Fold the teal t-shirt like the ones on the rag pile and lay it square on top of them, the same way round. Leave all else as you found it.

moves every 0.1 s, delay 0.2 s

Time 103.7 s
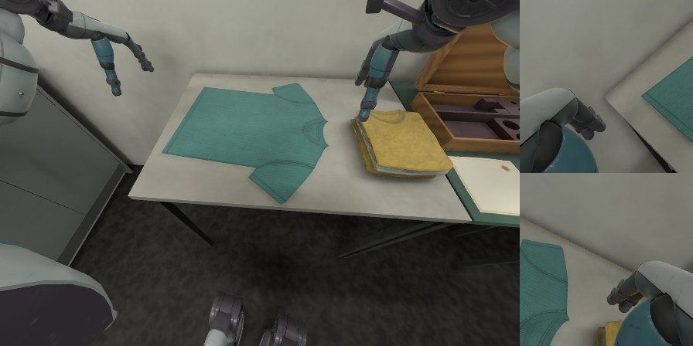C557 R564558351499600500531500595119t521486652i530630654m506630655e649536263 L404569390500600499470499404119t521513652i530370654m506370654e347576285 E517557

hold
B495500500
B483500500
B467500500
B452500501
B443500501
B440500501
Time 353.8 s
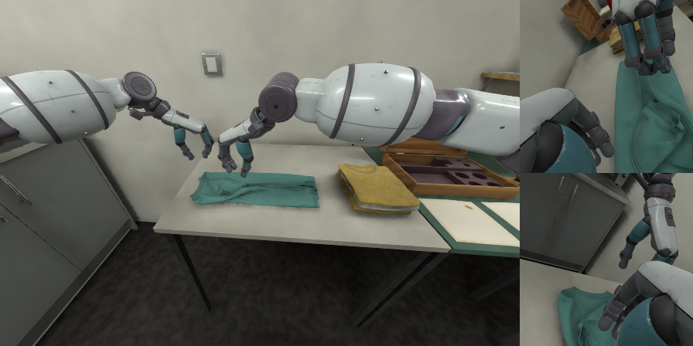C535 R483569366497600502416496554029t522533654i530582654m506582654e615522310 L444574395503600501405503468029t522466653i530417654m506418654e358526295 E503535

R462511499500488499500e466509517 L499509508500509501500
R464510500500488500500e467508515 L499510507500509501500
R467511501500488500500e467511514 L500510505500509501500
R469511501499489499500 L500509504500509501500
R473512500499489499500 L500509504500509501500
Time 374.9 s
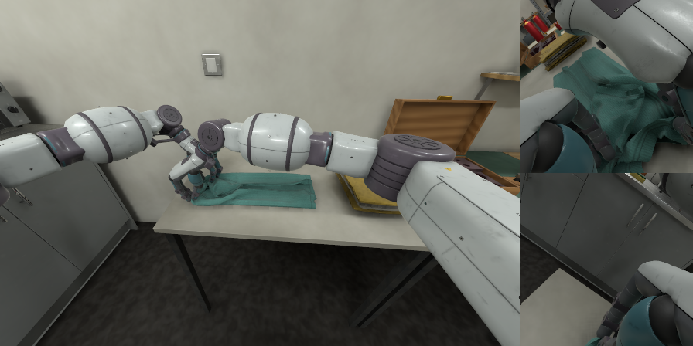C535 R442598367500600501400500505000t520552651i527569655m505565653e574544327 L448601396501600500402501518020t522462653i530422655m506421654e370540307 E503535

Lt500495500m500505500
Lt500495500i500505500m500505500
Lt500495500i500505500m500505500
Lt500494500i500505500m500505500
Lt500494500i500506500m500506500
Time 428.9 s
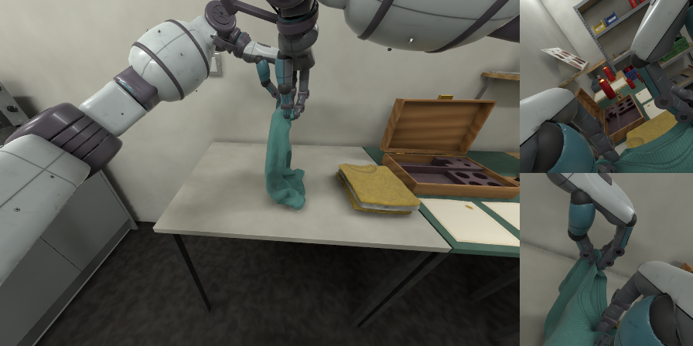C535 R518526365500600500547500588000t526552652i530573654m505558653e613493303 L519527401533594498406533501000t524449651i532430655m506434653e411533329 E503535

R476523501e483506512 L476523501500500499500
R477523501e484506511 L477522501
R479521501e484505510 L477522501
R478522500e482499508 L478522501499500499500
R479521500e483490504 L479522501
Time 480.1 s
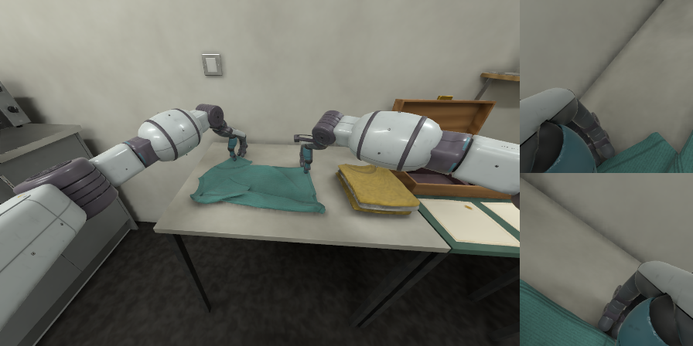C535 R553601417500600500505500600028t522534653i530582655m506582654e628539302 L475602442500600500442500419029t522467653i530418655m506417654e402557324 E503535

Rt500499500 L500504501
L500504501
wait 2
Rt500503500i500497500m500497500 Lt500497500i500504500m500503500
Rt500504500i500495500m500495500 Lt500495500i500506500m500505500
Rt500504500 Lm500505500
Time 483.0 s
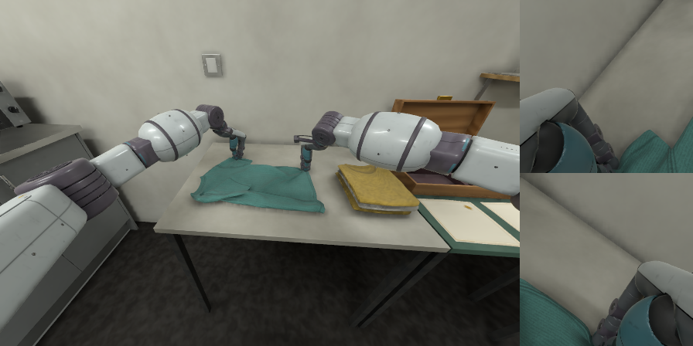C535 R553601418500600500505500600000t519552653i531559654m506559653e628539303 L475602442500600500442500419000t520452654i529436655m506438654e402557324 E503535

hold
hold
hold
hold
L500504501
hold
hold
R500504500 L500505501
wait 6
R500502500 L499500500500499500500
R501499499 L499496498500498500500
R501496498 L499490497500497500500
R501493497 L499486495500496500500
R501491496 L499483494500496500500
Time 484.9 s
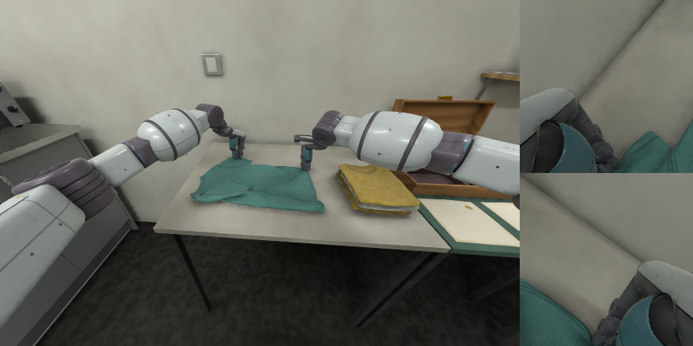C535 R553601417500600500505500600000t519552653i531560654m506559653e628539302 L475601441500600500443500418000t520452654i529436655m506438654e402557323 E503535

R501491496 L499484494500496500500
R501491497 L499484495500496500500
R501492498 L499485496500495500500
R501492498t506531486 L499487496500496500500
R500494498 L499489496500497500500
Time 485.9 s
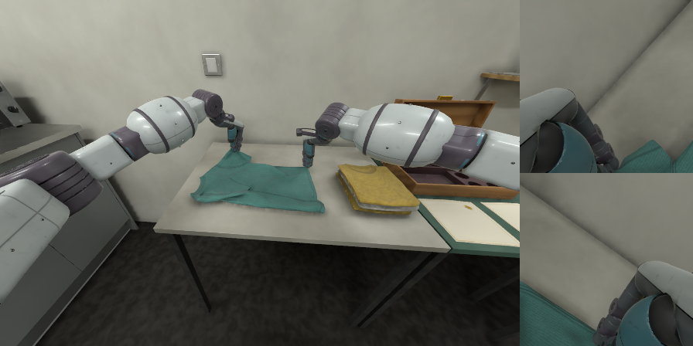C535 R553594415500600500505500600000t520551653i530562655m506561653e630537300 L474589437500600500453500412000t520452654i529436655m506438654e397552322 E503535

Rt502501499
Rt502501499
hold
Rt502502499i501503500m500499500
Rt502504499i501503500
Ri500503500m500499499
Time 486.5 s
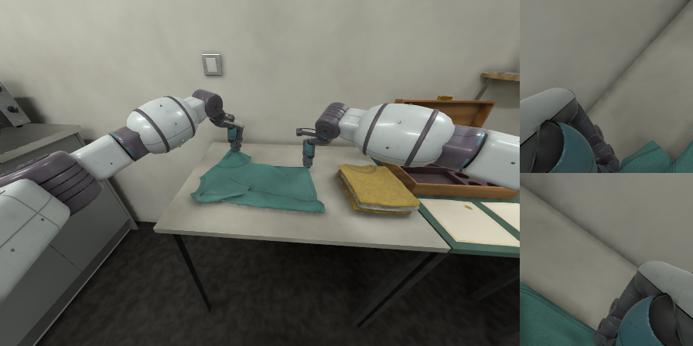C535 R553594415500600500505500600000t519549653i530561654m506564655e630537300 L474589437500600500453500412000t520452654i530438655m506438654e397552322 E503535

Ri500503500
Ri500503500
hold
Ri501503500
Ri501503500
Ri501504500
Rt502503499i500504500
Ri500504500
Ri500504500
Ri501504500
Ri501504500
Ri501504500
Rt501503499i501504500
Ri501504500
Ri500504500
Ri500504500
Ri500504500
Ri501504500m500499500
Ri501504500
Ri501504500
Ri501504500
Ri500504500
Ri500504500
Rt501502499i501508502m500501500
Rt501495500i501512502m500507501
Rt501485501i501515501m500516501
Rt501479500i501519500m500520500
Rt501484500i500519499m500514500
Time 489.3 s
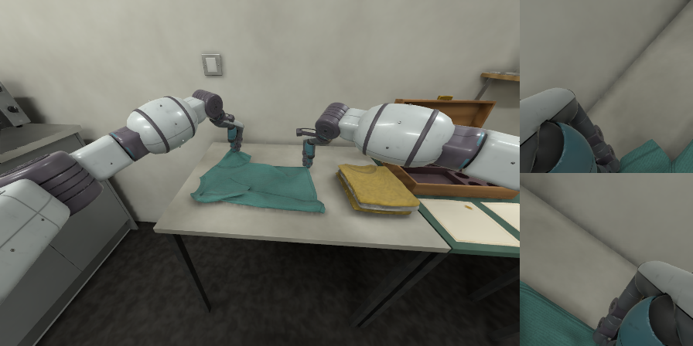C535 R553594415500600500505500600000t519547652i531565656m506567655e630537300 L474589437500600500453500412000t519452654i530439655m506438654e397552322 E503535

Ri499514499m500508500
Rt501498500m500503500
Ri499502500
hold
Rt501501500i500499500
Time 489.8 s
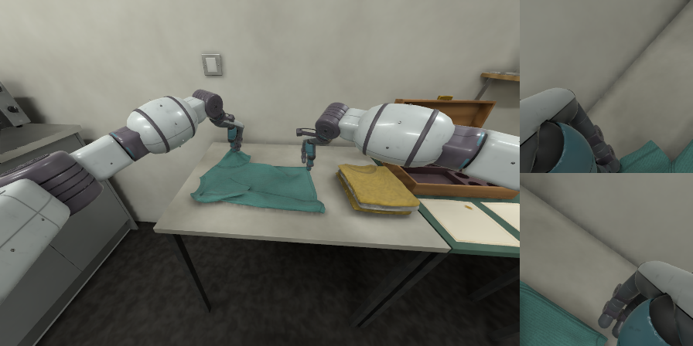C535 R553594415500600500505500600037t520529653i531587655m506585655e630537300 L474589437500600500453500412000t519452654i530439655m506437654e397552322 E503535

L500500500
Rt501501500i499498499
hold
R498500499
R497499498
R496499498
R496499498
hold
R498501499
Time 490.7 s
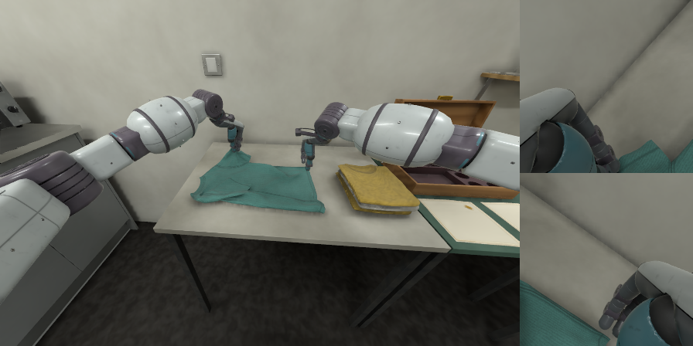C535 R552594414500600500505500600035t521530653i530585654m506585655e630537301 L475589437500600500453500412000t518451654i530439654m506437654e397552322 E503535

R499504499
R499506499
R500510500
R500512500
R500513500e499502501
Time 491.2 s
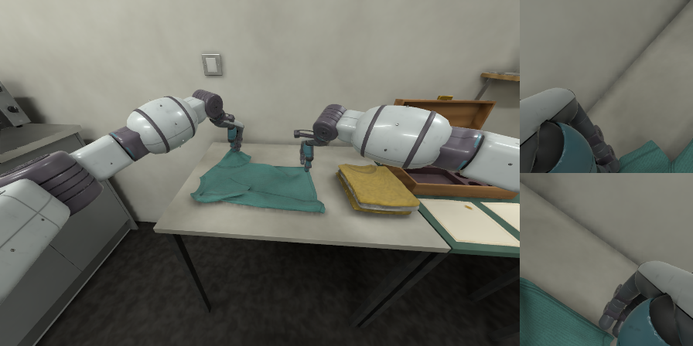C535 R552596413500600500505500600035t521530653i530585654m506585655e630537301 L474589437500600500453500412000t518451654i530439654m506437654e397552322 E503535

R500510500
R500505500
hold
Rm500499500
Rt500504500i500498500m500498500
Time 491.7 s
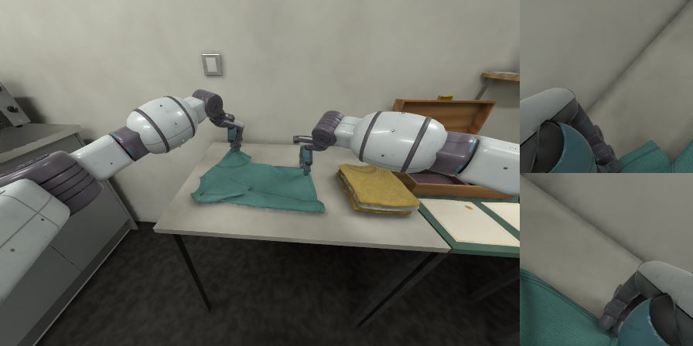C535 R551600413500600500505500600035t521530653i530585654m506585655e629539301 L474589437500600500453500412000t518451654i530439654m506437654e397552322 E503535

Rt501508499i500496499m500497499
R500502500i500496499
R500503500t500504500m500498500
R500504500t500499500
R500504500t499497501i500501501
R500505500i500500501
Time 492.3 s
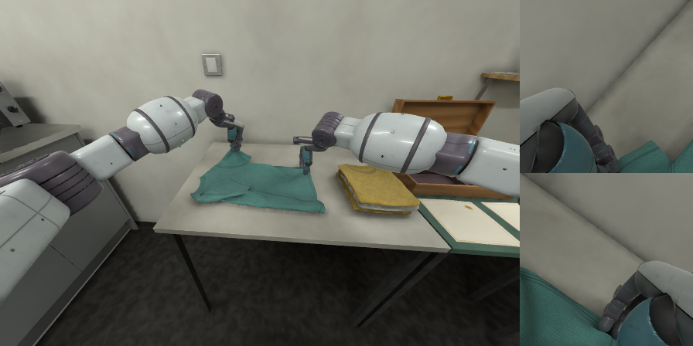C535 R552601413500600500505500600024t522537652i529581653m506582654e629539301 L474589437500600500453500412000t518451654i530439654m506437654e397552322 E503535

Ri500501501
hold
Ri501500500m500499500
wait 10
Rt500506499i499495499m500497500
Rt501517495i499489497m500494498
R501505500t503527491i499482494m500491497
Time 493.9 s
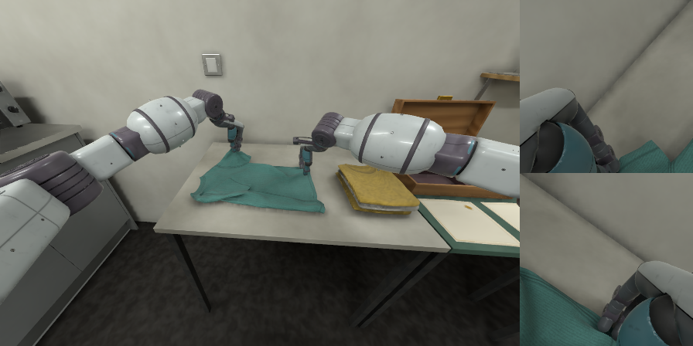C535 R551601414500600500505500600024t522536653i530581654m506581654e629540301 L474589437500600500453500412000t518451654i530439654m506437654e397552322 E503535

Rt503525491i500484495m500491497
hold
R500503500i500489496m500496499
R500504500t502516494i499487496m501496500
Rt502517494m501496500
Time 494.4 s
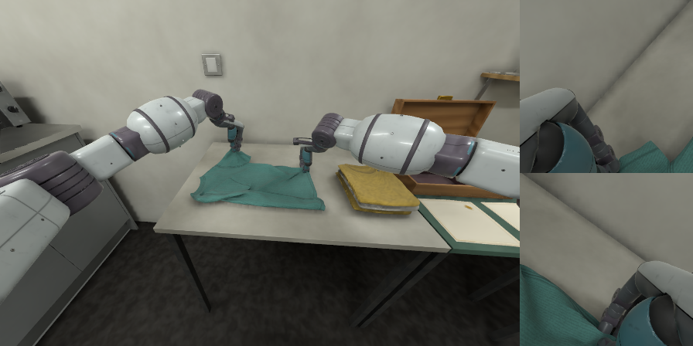C535 R552602414500600500505500600000t523551649i530570652m506570651e629540301 L474589437500600500453500412000t518451654i530439654m506437654e397552322 E503535

R500505500t502518493i500486495
Rt502519493i500485495m500495499
Rt502520492i500484494
Rm500495498
R500505500t502521491i500483494m500495498
hold
Rm500495498
Rt502522491i498483493m500495498
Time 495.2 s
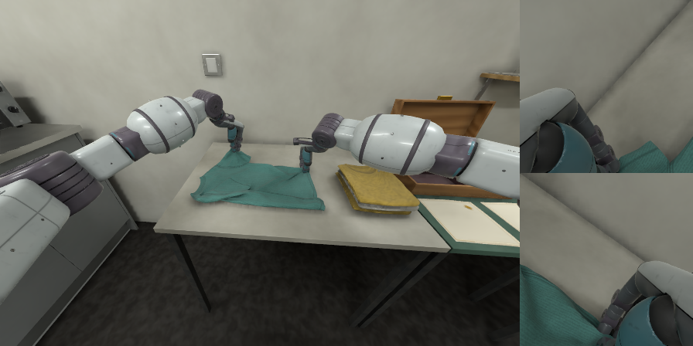C535 R552601414500600501505499600000t523552650i530570653m506566652e630540301 L474589437500600500453500412000t518451654i530439654m506437654e397552322 E503535

Ri498483493
Rm500495498
Ri500482493
Rt503523490m501494498
R500505500
hold
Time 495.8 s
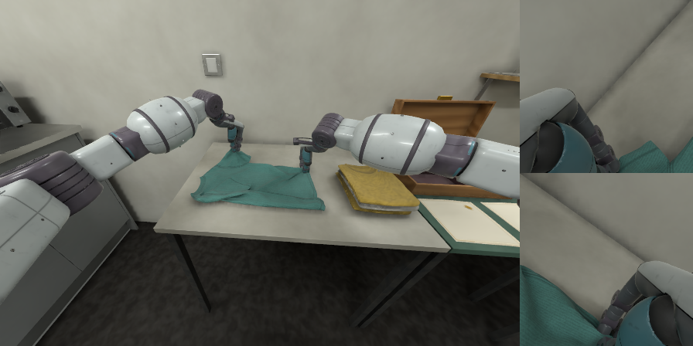C535 R552601414500600501505499600000t522552651i530569654m506566652e630540301 L474589437500600500453500412000t518451654i530439654m506437654e397552323 E503535

Ri497482492
Rm500494497
R500505500
Ri500481492
hold
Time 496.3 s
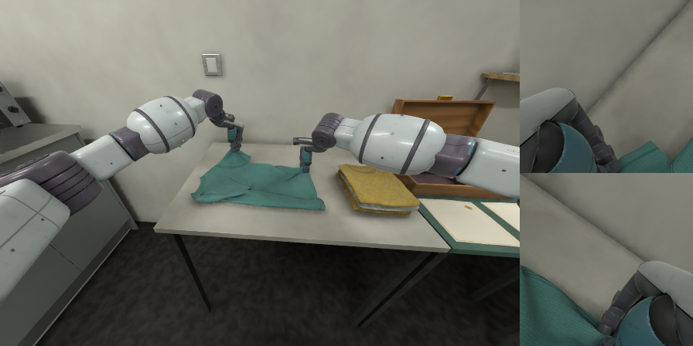C535 R551601414500600500505500600000t521552651i528569654m506565652e630540301 L474589437500600500453500412000t518451654i530439654m506437654e397552322 E503535

hold
Rt504524490
hold
L500500500
R501502500 L500498498500498500500
R502499499500500499500 L500496496500497500500
R503496497 L501493494501497499500
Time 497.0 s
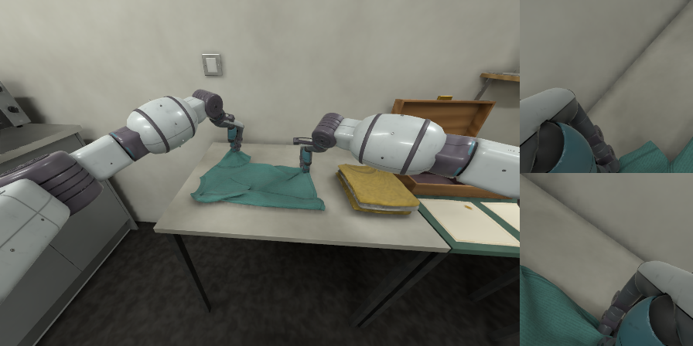C535 R551601414500600500505500600000t521552651i529569654m506565652e630540301 L474589437500600500453500412000t518451654i530439654m506437654e397552322 E503535

R503492496501500500500 L501491493501497499500
R502489496502500500500i500480492 L500490491501496499500e490494496
R502489497 L500490491501495499500
R502490497501500500500 L500490492501496499500
R502490498501500500500m501493497 L500491493501496500500
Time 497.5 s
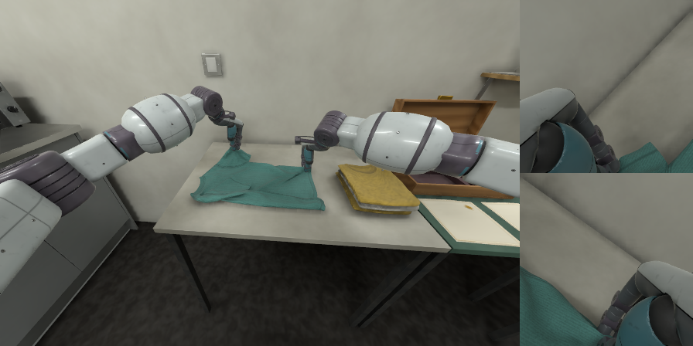C535 R553598412500600502505498600000t522552651i529569654m506565652e631539299 L475585434501600502458502409000t518451654i530439654m506437654e393551321 E503535

R502491497t503525489 L500492493501496500500
R502492498501500500500 L500493494501497500500
Rm500493497 L500495496
hold
R500501500
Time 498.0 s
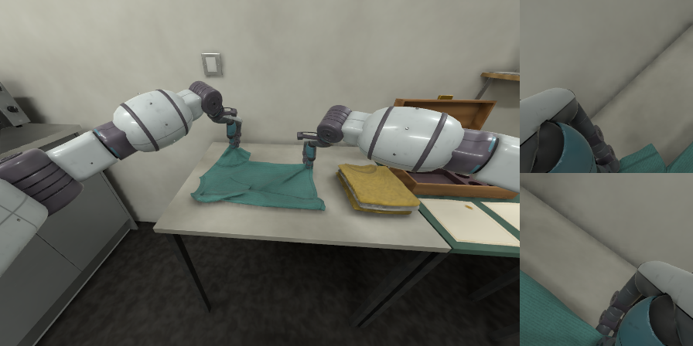C535 R554594411500600504505496600000t522552651i531569654m507565653e633537298 L475581430501600504465504407000t518451654i530439654m506437654e389549319 E503535

Ri498480491
hold
L500500500
hold
hold
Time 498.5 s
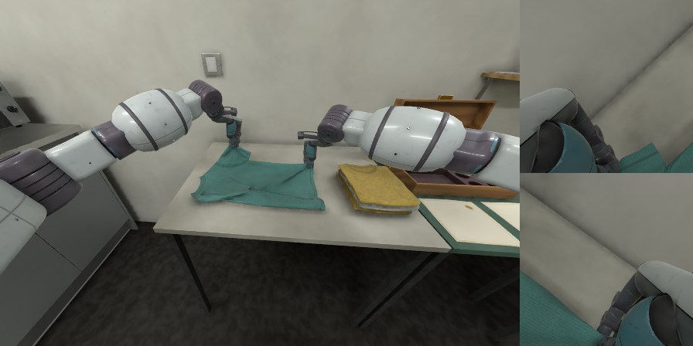C535 R554593411500600504505496600000t521552651i528569654m506565653e633537297 L475580430501600504465504407000t518451654i530439654m506437654e389549319 E503535

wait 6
R500498498502500500500 L500498497501498499500
R499497497503500500500 L499495494502497499500
R499496495503500500500 L499493492503496499500
R499496495503500500500 L498492492503496499500
R500496495504500500500 L499493491502496499500
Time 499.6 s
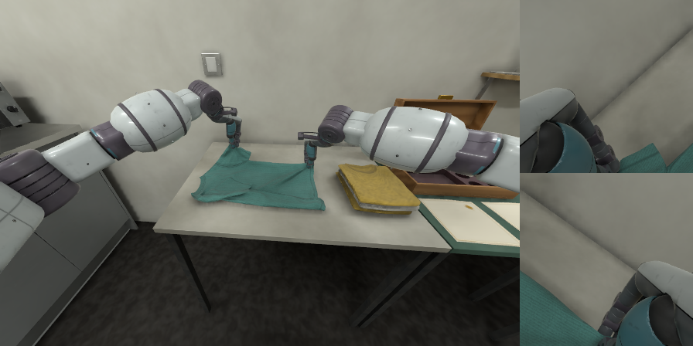C535 R554593410500600506505494600000t521552651i527569654m506565653e634537296 L475580429502600505467506406000t518451654i530439654m506437654e388549318 E503535

R500497495504500500500e506497494 L499493490502496499500
R500497494505500500500 L500493489502496499500
R500496494505500499500 L498493489503495500500
R500498493505500500500 L499495487503495500500
R500498494505500500500 L499495487503494499500
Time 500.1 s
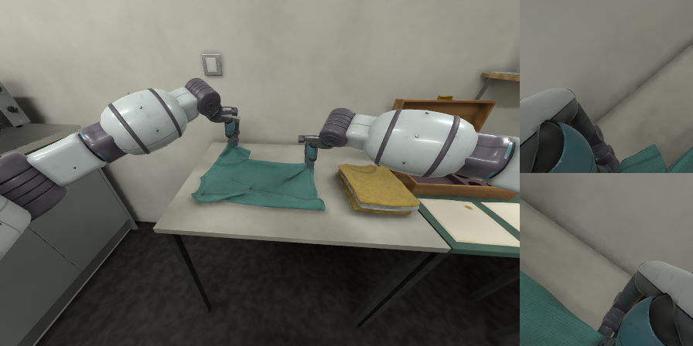C535 R553591408501599513505487599000t521552651i527569654m506565653e637537294 L474576425503599510474511404000t518451654i530439654m506437654e383549315 E503535

R500500493505500500500 L499495486503494499500
R500499492506500500500 L499495484504494500500e490498494
R500500491507500500500 L499496482504493500500e490498494
R501500491507500500500 L499496482504493500500e491500494
R500500492507500499500 L499496482504493499500e492501494
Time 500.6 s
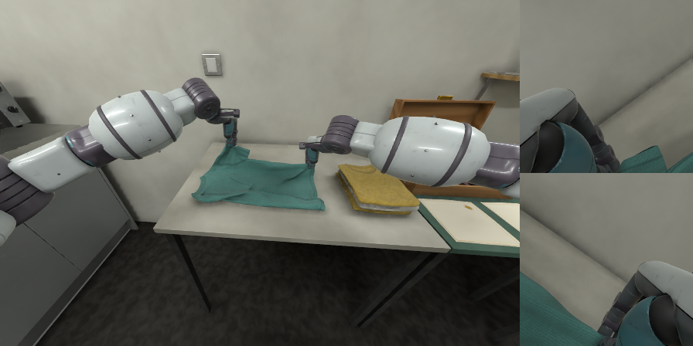C535 R553590405501597522505478597000t521552651i527569654m506565653e641539290 L473573418503599517483517403000t518451654i530439654m506437654e379549312 E503535

R500500492507500499500 L500499482504493499500
R500501491507500500500e506505492 L500501482503493500500
R501502492507500500500e506505492 L500502483503493501500
R501503492506500500500e505505493 L500504483503494501500
R501503493506500500500e504506494 L499508483503494500500
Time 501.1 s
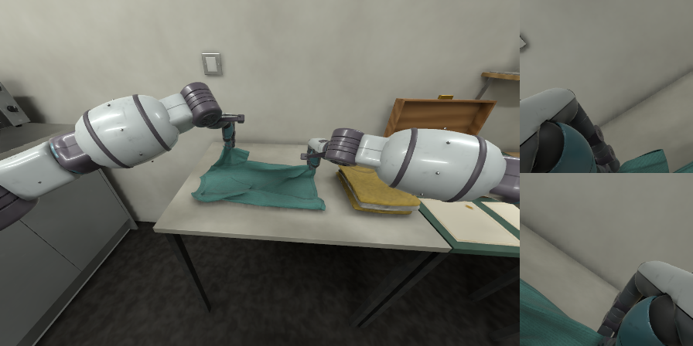C535 R554589401502594535504465594000t521552651i527569654m506565653e644542286 L473571409502597525496525403000t518451654i530439654m506437654e374550309 E503535

R500503493506500500500 L499509484503494500500
R499504493506500500500 L499510485503494501500
R500504493506500500500 L500511485503494501500
R501503494505500500500 L500511485503494501500
R501504494505500499500 L500511485503495500500
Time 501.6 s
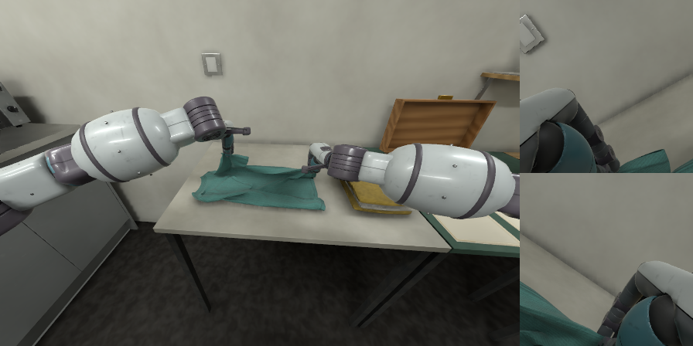C535 R554591398502590544504455589000t521552651i527569654m506565653e647545282 L472575401498595530506531405000t518451654i530439654m506437654e373553307 E503535

R500503495505500500500 L500511486503495501500
R499504495505500500500 L499511487502495501500
R500504495504500500500 L500510488502496501500
R500504496504500500500 L500510488501496501500e500502500
R500503496504500500500 L500511489501496501500
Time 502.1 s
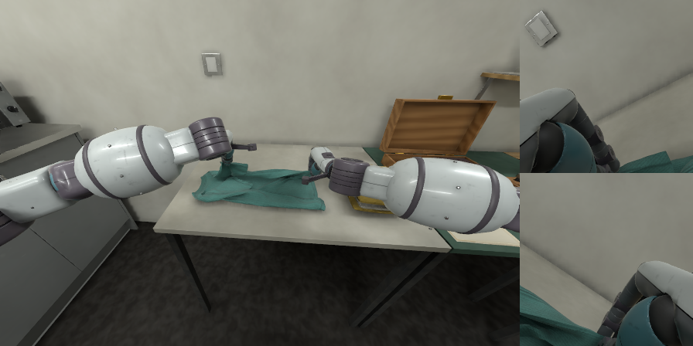C535 R554592395502586552504448585000t521551651i527569654m506565653e649549279 L472580394495593535514536408000t518451654i530439654m506437654e372557306 E503535

R500503496504500500500 L500510490502496500500
R501503496504500499500 L500511490502496500500
R500503497503500500500 L499510491501496501500
R500504497503500500500 L500509491501497501500
R500503498503500500500 L500510492501497501500
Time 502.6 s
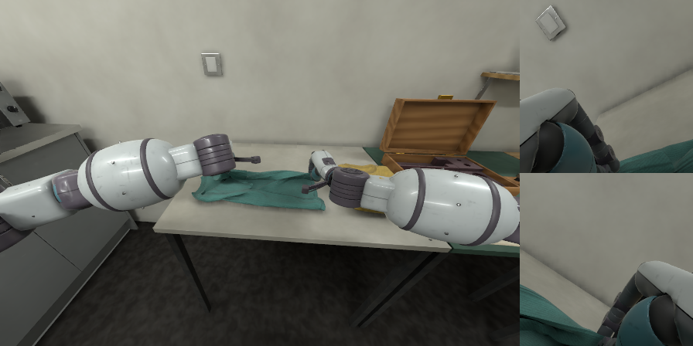C535 R554593393503581558504442581000t521551651i527568654m506565653e650552277 L472585388492592538520539410000t518451654i530439654m506437654e372560305 E503535

R501503498503500500500e500501499 L500509493501497500500
R500501499 L500506496
hold
L500500500
hold
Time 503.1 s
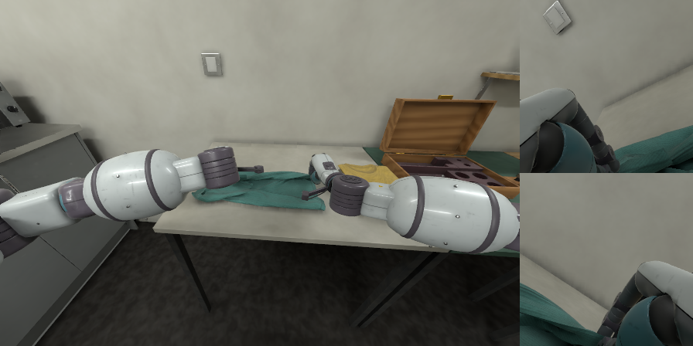C535 R554595392503579562504438579000t521551651i527568654m506565653e650553276 L471589385490591539524541412000t518451654i530439654m506437654e373563305 E503535

hold
hold
hold
hold
hold
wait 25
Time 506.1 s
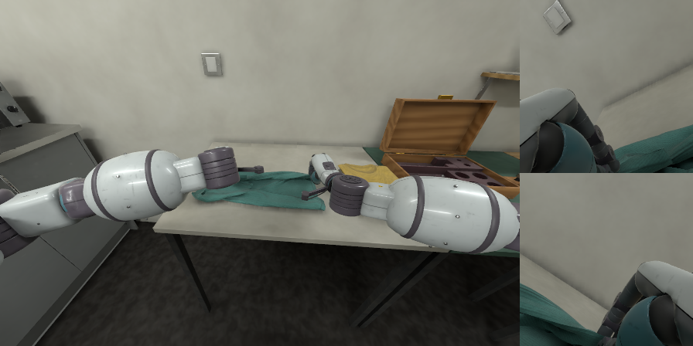C535 R554595392503579562504438579000t521551651i527568654m506565653e650553276 L471589384490591539524540412000t518451654i530439654m506437654e373563305 E503535

hold
hold
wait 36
R500501499 L500503497502500501500
L500506494503500501500
R500502498 L499509492503500501500
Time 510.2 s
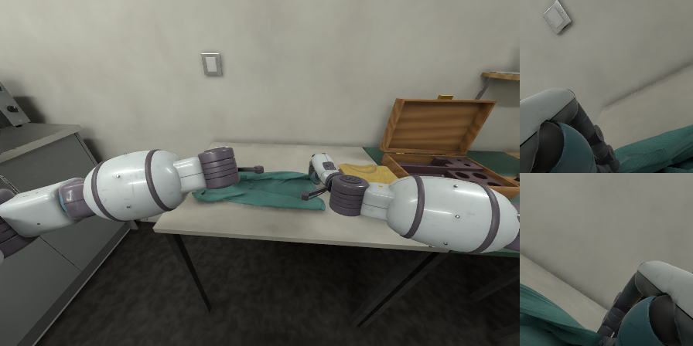C535 R554595392503579562504438578000t521551651i527568654m506565653e650553276 L471589384490591539524541412000t518451654i530439654m506437654e373563305 E503535

L499509492503499501500
R500502498 L499509492503499501500e497503497
L500508493503500501500
R500501499 L500504496502500501500
L500502498
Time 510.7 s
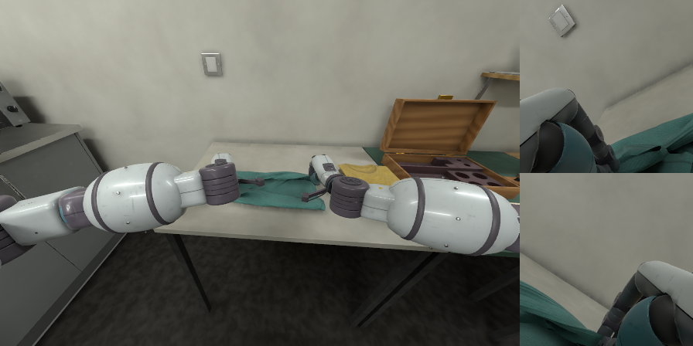C535 R554596391503579562504438579000t521551651i527568654m506565653e650553276 L471594381488589544524546414000t518451654i530439654m506437654e372565303 E503535

hold
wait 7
Rt504521491i502484493m500496497 Lt506472488i499517492m500507496
Rt502504498i502497498m500506500 Lt505490495i500498500m500495499
Rt501487501i503511500m500515501 Lt504510499i501484500m500483500
Rt500481502i502514501m500516502 Lt506516500i503480501m500483500
